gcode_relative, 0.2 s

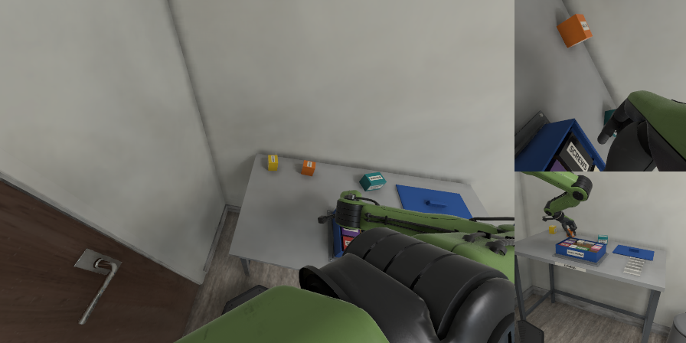R 244 -475 104, -29 -41 -86, 81 -59 1, 25, tips 15 19 125, 15 75 126, 6 44 74, -10 40 66. Base. Head -25 52. Camera 118 -32 733, 56 -26 -79, -42 -91 0

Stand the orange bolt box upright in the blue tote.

G91 G1 X21.9 Y-3.1 Z-0.1 A0.3 B-1.7 C-0.8 S35.4
M100 (thumb) -0.1 -5.0 0.0
M100 (index) 0.0 4.9 0.0
